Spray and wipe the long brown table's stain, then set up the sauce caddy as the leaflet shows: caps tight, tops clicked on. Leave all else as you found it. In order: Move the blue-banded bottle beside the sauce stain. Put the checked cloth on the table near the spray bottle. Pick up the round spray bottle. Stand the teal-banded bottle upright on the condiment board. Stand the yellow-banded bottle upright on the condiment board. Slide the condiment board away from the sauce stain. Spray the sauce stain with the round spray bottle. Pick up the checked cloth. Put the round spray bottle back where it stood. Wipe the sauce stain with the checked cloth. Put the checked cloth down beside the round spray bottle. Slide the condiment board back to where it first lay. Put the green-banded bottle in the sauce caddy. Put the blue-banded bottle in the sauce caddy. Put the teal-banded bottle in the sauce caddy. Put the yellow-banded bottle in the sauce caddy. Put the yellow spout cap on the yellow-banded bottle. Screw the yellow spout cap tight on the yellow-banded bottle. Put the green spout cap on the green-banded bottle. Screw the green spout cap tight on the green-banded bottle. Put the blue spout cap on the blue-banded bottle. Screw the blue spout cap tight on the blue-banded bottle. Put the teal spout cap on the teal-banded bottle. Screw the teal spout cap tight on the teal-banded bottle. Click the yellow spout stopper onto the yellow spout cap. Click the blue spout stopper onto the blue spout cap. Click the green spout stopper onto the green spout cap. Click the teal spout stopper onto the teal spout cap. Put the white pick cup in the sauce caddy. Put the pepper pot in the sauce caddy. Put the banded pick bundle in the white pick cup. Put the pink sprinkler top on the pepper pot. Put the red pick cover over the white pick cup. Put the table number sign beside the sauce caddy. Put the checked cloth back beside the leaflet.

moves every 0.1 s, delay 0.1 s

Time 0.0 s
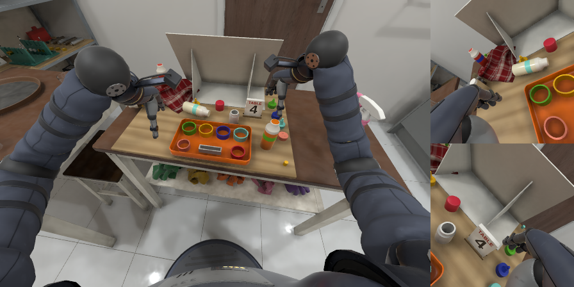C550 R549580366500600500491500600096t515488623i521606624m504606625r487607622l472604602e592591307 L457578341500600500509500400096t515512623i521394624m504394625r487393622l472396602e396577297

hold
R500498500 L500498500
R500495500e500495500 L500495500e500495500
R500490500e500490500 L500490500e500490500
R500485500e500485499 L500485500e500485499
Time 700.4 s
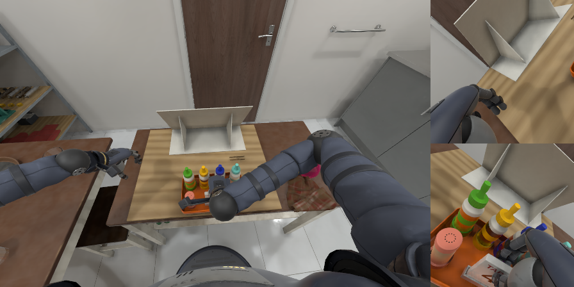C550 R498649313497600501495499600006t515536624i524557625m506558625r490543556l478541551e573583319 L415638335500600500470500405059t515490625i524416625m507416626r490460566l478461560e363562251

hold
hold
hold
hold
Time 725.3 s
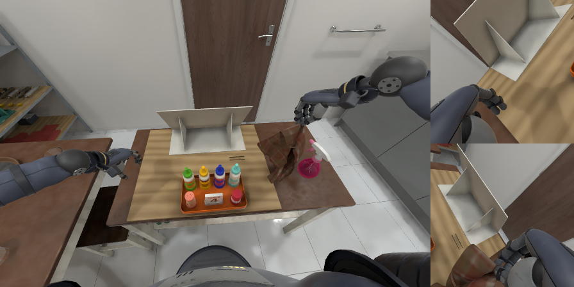C550 R569584348500600500446500584000t516547621i521558626m504553623r488552622l472554610e634550267 L415638335500600500470500405059t515490625i524416625m507416626r490460566l478461560e363562251

R459473507500498500500
R453482506500498500500e482488538
R450487505500498500500e479485538
R449490504500498500500
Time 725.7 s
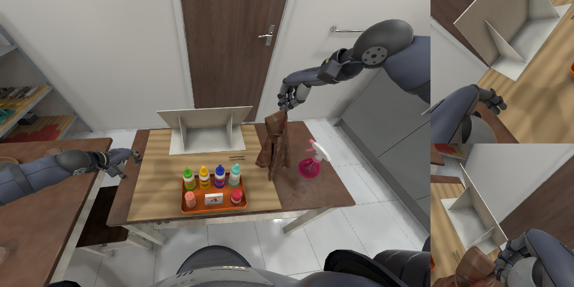C550 R551573350500600500443500582000t516547621i521558626m504553623r488552622l472554610e629545282 L415638334500600500470500405059t515490625i524416625m507416626r490460566l478461560e363562251

R449493503
R449495503
R449496502
R449497501e465487532
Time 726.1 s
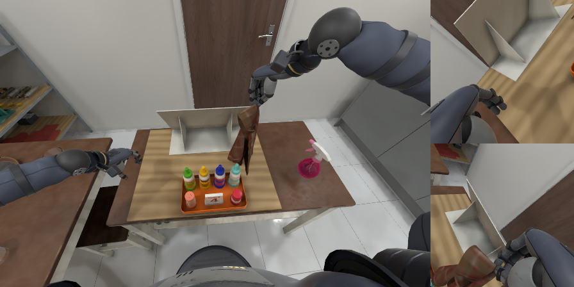C550 R529571352500600500442500582000t516547621i521558626m504553623r488552622l472554610e617541298 L415638334500600500470500405059t515490625i524416625m507416626r490460566l478461560e363562251

R448498500
R448499500501501500500
R448500500
R449500500500501500500e456490523
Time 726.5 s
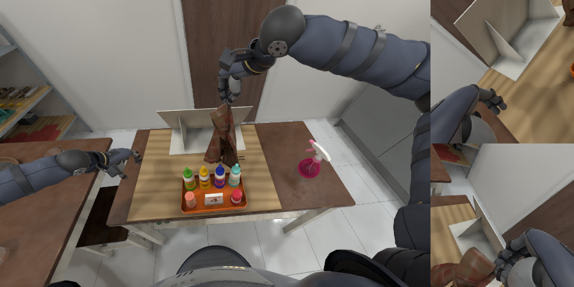C550 R507570352501600500443500582000t516547621i521558626m504553623r488552622l472554610e601536312 L415638335500600500470500405059t515490625i524416625m507416626r490460566l478461560e363562251

R449500499500501501500e455489519
R449500499500501501500
R449500499500501500500
R449500500501502500500
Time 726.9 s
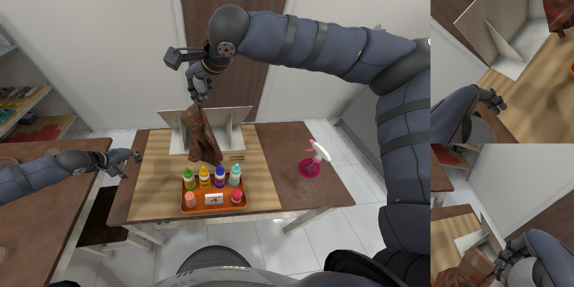C550 R485570352500600500444501583000t516547621i521558626m504553623r488552622l472554610e581532320 L415638334500600500470500405059t515490625i524416625m507416626r490460566l478461560e363562251

R452500500
R470500499
R490499499
R501499500
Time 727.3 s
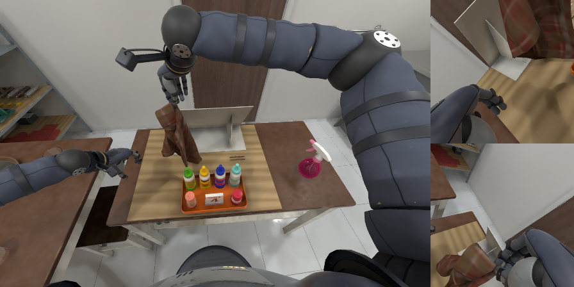C550 R469570352501600500445500584000t516547621i521558626m504553623r488552622l472554610e563531324 L415638334500600500470500405059t515490625i524416625m507416626r490460566l478461560e363562250

hold
hold
hold
hold
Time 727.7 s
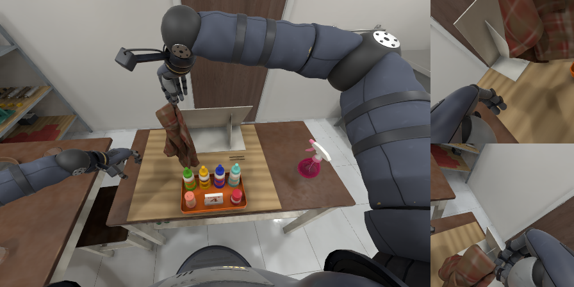C550 R468570352500600501445500584000t516547621i521558626m504553623r488552622l472554610e562531324 L415638334500600500470500405059t515490625i524416625m507416626r490460566l478461560e363562250

hold
B502500505
B508500517
L499500500 B516501535
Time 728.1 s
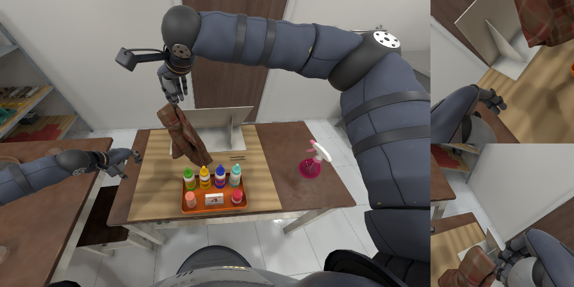C550 R469570352500600501445500584000t516547621i521558626m504553623r488552622l472554610e563531324 L415638335500600500470500405059t515490625i524416625m507416626r490460566l478461560e363562251

R497501502 B524501552
R496502502 L497502501 B529502561
B530502563
B528502559
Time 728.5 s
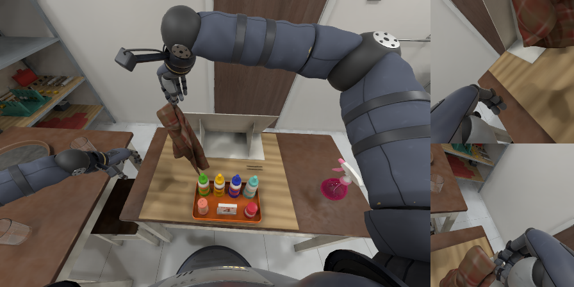C550 R468570352500600500445500584000t515547621i521558626m504553623r488552622l472554610e565531320 L415638334500600500470500405059t515490625i524416625m507416626r490460566l478461560e364562252

B523501549
B516501534
B507500516
R503499499 L502499500
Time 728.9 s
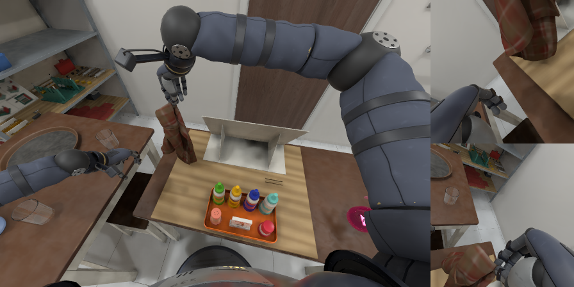C550 R468570351500600500445500584000t515547621i521558626m504553623r488552622l472554610e564531323 L415638334500600500470500405059t515490625i524416625m507416626r490460566l478461560e363562250

hold
hold
hold
hold
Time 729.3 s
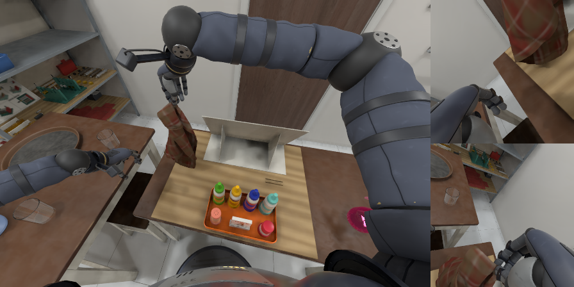C550 R469570352500600501445499584000t515547621i521558626m504553623r488552622l472554610e562531324 L415638335500600500470500405059t515490625i524416625m507416626r490460566l478461560e362562251

hold
hold
R501499499
hold
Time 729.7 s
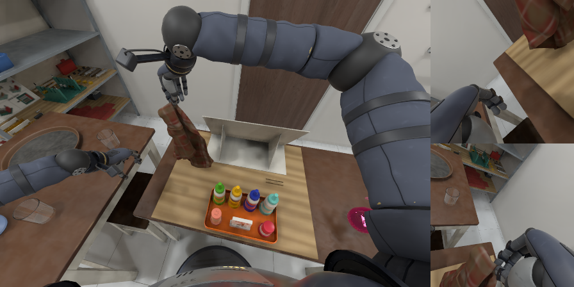C550 R469570352500600501445500584000t515547621i521558626m504553623r488552622l472554610e563531324 L415638335500600500470500405059t515490625i524416625m507416626r490460566l478461560e363562251

hold
hold
hold
hold
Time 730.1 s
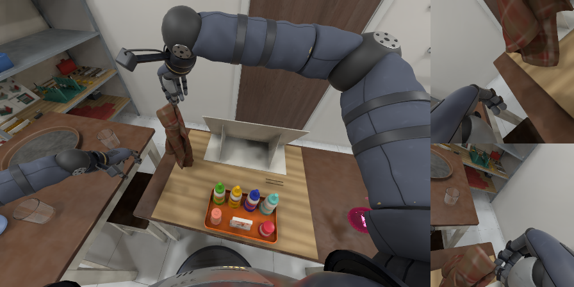C550 R469570352500600501445500584000t515547621i521558626m504553623r488552622l472554610e563531324 L415638334500600500470500405059t515490625i524416625m507416626r490460566l478461560e363562250

hold
hold
hold
hold
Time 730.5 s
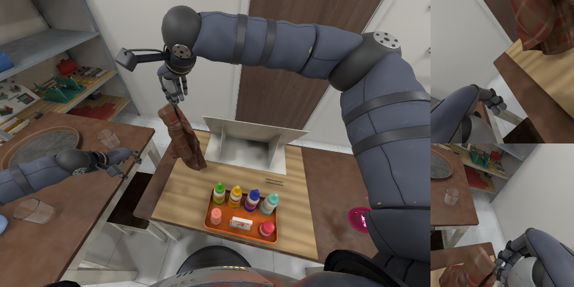C550 R469570352500600501445500584000t515547621i521558626m504553623r488552622l472554610e563531324 L415638335500600500470500405059t515490625i524416625m507416626r490460566l478461560e363562250

hold
hold
hold
hold
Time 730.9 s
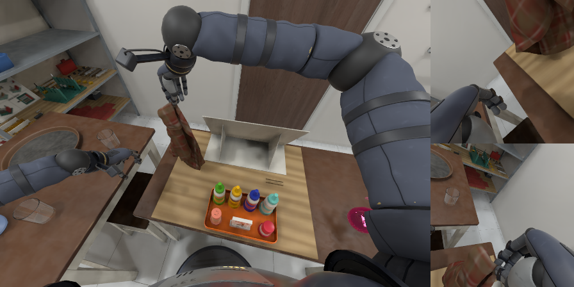C550 R469570352500600501445500584000t515547621i521558626m504553623r488552622l472554610e563531324 L415638335500600500470500405059t515490625i524416625m507416626r490460566l478461560e363562250

hold
hold
hold
hold
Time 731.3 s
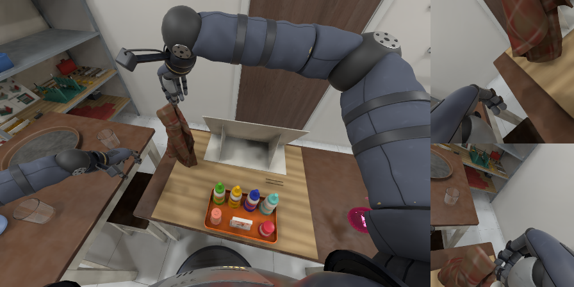C550 R469570352500600501445500584000t515547621i521558626m504553623r488552622l472554610e563531324 L415638335500600500470500405059t515490625i524416625m507416626r490460566l478461560e363562250

hold
hold
hold
hold
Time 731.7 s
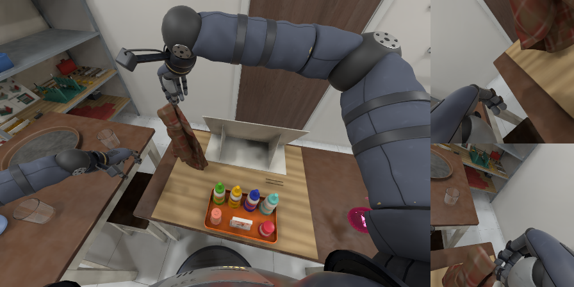C550 R469570352500600501445500584000t515547621i521558626m504553623r488552622l472554610e563531324 L415638335500600500470500405059t515490625i524416625m507416626r490460566l478461560e363562250

hold
hold
hold
hold
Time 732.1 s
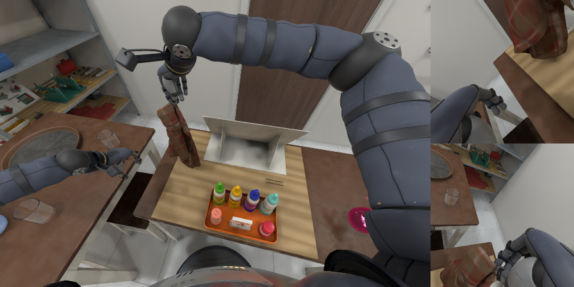C550 R469570352500600501445500584000t515547621i521558626m504553623r488552622l472554610e563531324 L415638335500600500470500405059t515490625i524416625m507416626r490460566l478461560e363562250

hold
hold
hold
hold
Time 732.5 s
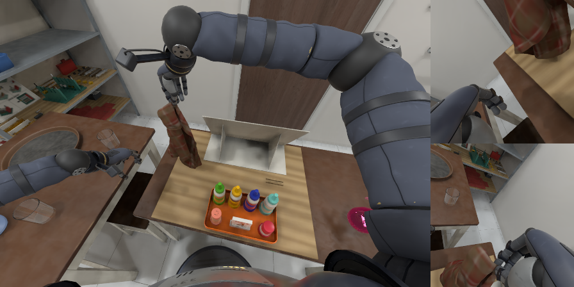C550 R469570352500600501445500584000t515547621i521558626m504553623r488552622l472554610e563531324 L415638335500600500470500405059t515490625i524416625m507416626r490460566l478461560e363562250

hold
hold
hold
hold
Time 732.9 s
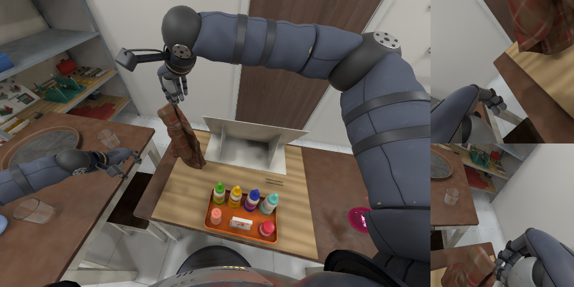C550 R469570352500600501445500584000t515547621i521558626m504553623r488552622l472554610e563531324 L415638335500600500470500405059t515490625i524416625m507416626r490460566l478461560e363562250

hold
hold
hold
hold
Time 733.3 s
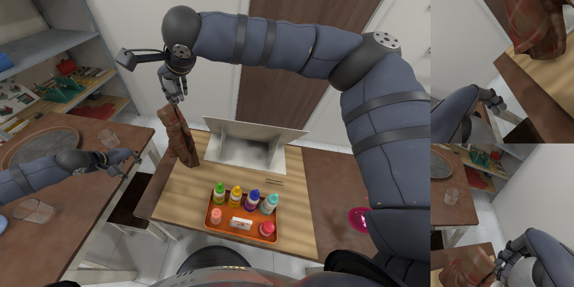C550 R469570352500600501445500584000t515547621i521558626m504553623r488552622l472554610e563531324 L415638335500600500470500405059t515490625i524416625m507416626r490460566l478461560e363562250

hold
hold
hold
hold
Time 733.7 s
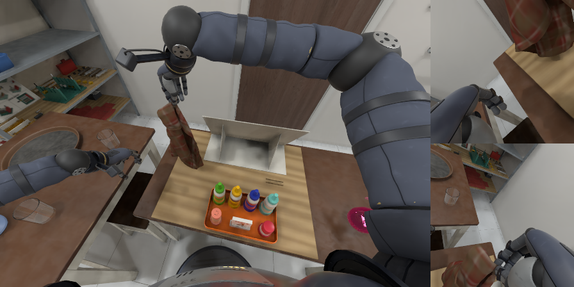C550 R469570352500600501445500584000t515547621i521558626m504553623r488552622l472554610e563531324 L415638335500600500470500405059t515490625i524416625m507416626r490460566l478461560e363562250

hold
hold
hold
hold
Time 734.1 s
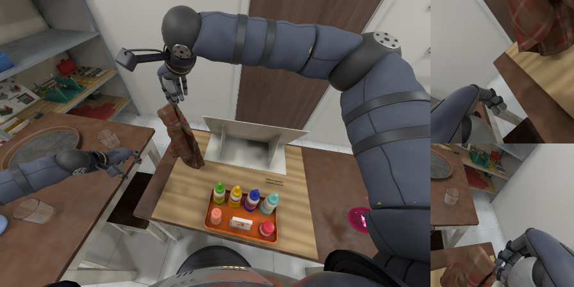C550 R469570352500600501445500584000t515547621i521558626m504553623r488552622l472554610e563531324 L415638335500600500470500405059t515490625i524416625m507416626r490460566l478461560e363562250

hold
hold
hold
hold
